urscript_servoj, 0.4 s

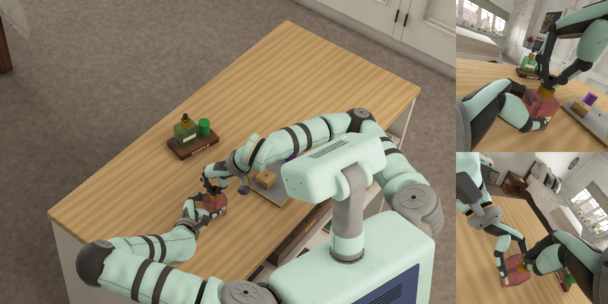R joints 90 39 -63 111 82 -91 84, 498 35 101, 0 1 -100, 82 57 1, 0, tips 14 35 103, 17 42 104, 3 49 104. L joints 94 61 -111 119 128 39 16, 503 33 39, 1 -92 -40, -100 0 -1, 34, tips 13 -16 104, 18 -63 106, 4 -63 105. Torso joints 170. Base. Camera -473 699 1544, 55 -39 -74, -55 -83 4
servoj([1.5629, 0.6774, -1.1047, 1.9352, 1.4385, -1.5837, 1.4586]) # right
rq_move(255) # right
set_thumb([0.014, 0.035, 0.103]) # right
set_index([0.017, 0.042, 0.104]) # right
set_middle([0.003, 0.049, 0.104]) # right
servoj([1.6334, 1.0720, -1.9421, 2.0707, 2.2284, 0.6729, 0.2716]) # left
rq_move(146) # left
set_thumb([0.013, -0.016, 0.104]) # left
set_index([0.018, -0.063, 0.106]) # left
set_middle([0.004, -0.063, 0.105]) # left
set_torso([0.170])
set_base([0.000, 0.000, 0.0000])

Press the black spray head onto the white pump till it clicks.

servoj([1.5674, 0.6850, -1.1008, 1.9338, 1.4521, -1.5840, 1.4517]) # right
set_thumb([0.014, 0.045, 0.099]) # right
set_index([0.017, 0.036, 0.101]) # right
set_middle([0.004, 0.044, 0.102]) # right
servoj([1.6345, 1.0724, -1.9432, 2.0715, 2.2305, 0.6725, 0.2713]) # left
rq_move(194) # left
set_thumb([0.015, -0.039, 0.098]) # left
set_index([0.017, -0.048, 0.102]) # left
set_middle([0.004, -0.054, 0.103]) # left
